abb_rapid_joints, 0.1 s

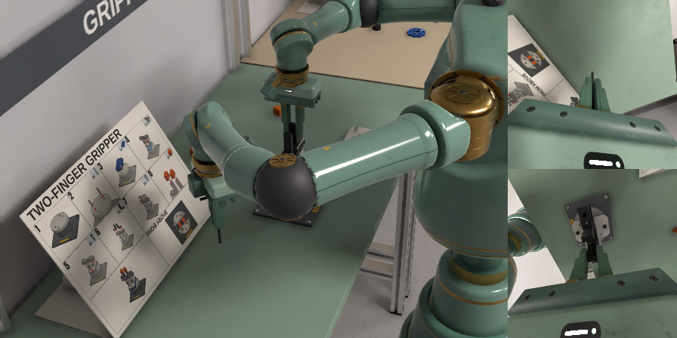R joints 82 13 -80 96 -143 120 130, 426 -3 1041, 0 1 -100, 100 0 0, 17. L joints 96 57 -101 102 117 -95 -59, 463 306 1015, 0 0 -100, -73 68 0, 4. Torso joints 397. Base. Camera -87 1283 1923, 35 -74 -58, -92 -39 -6
T_ROB_R: MoveAbsJ [82.0,12.9,-80.4,95.9,-142.7,120.3,129.8], vmax, fine, tool0;
T_ROB_R: g_MoveTo 16.8;
T_ROB_L: MoveAbsJ [95.6,56.9,-101.4,102.4,116.9,-95.4,-58.7], vmax, fine, tool0;
T_ROB_L: g_MoveTo 4.5;
Set_torso [397.2];
Set_base [0.0,0.0,0.0];

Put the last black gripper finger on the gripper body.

T_ROB_R: MoveAbsJ [81.8,12.9,-80.5,95.6,-142.9,120.0,129.8], vmax, fine, tool0;
T_ROB_R: g_MoveTo 0.1;
T_ROB_L: g_MoveTo 0.0;
Set_base [0.1,-0.2,0.0];
